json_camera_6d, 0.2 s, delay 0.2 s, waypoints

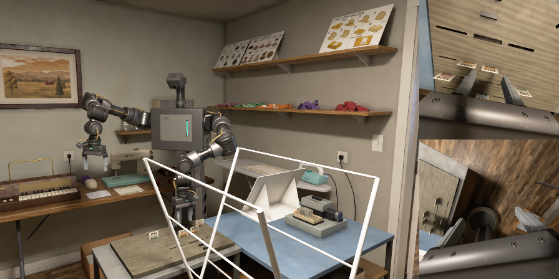R -589 149 1539, 0 99 14, -95 -4 30, 110. L -125 397 1473, 0 99 14, -84 8 -54, 56. Base. Camera 1502, 0 -99 -14
{"right": {"position": [-0.589, 0.149, 1.539], "rotation": [-0.302, 0.131, -0.944, -0.953, -0.041, 0.300], "gripper": 0.110}, "left": {"position": [-0.125, 0.397, 1.473], "rotation": [0.550, 0.116, -0.827, -0.835, 0.081, -0.544], "gripper": 0.056}, "base": [0.000, 0.000, 0.000]}

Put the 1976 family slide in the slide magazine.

{"right": {"position": [-0.588, 0.148, 1.539], "rotation": [-0.303, 0.131, -0.944, -0.953, -0.041, 0.300], "gripper": 0.110}, "left": {"position": [-0.130, 0.418, 1.475], "rotation": [0.550, 0.114, -0.827, -0.835, 0.075, -0.545], "gripper": 0.056}, "base": [0.000, 0.000, 0.001]}
